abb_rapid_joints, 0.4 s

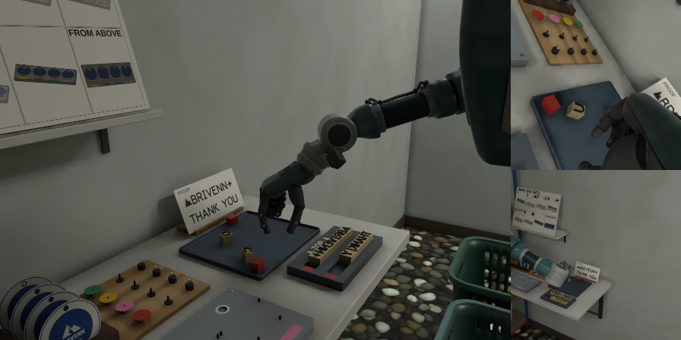R joints -4 70 -23 110 63 -33 -4, 436 -291 60, 4 2 -100, 86 51 5, 18, tips 15 24 124, 15 70 126, 6 43 74, -10 40 66, -22 39 59. Torso joints 780. Base. Camera 87 390 412, 49 -83 -29, -87 -50 -3
MoveAbsJ [-4.4,70.4,-23.3,109.8,63.2,-32.7,-4.3], vmax, fine, tool0;
g_MoveTo 17.9;
Set_thumb [14.8,23.7,124.1];
Set_index [15.2,69.8,125.7];
Set_middle [6.2,43.4,73.8];
Set_ring [-10.1,40.3,65.7];
Set_little [-21.6,39.4,59.2];
Set_torso [780.3];
Set_base [0.0,0.0,0.0];

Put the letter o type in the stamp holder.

MoveAbsJ [16.1,60.7,-31.1,95.1,82.1,-47.9,-36.4], vmax, fine, tool0;
g_MoveTo 18.1;
Set_thumb [15.1,24.2,124.1];
Set_index [15.0,69.6,125.7];
Set_middle [6.1,43.6,74.1];
Set_ring [-10.1,40.1,65.5];
Set_little [-20.8,39.5,59.8];
Set_torso [778.6];
Set_base [-0.1,0.1,0.0];
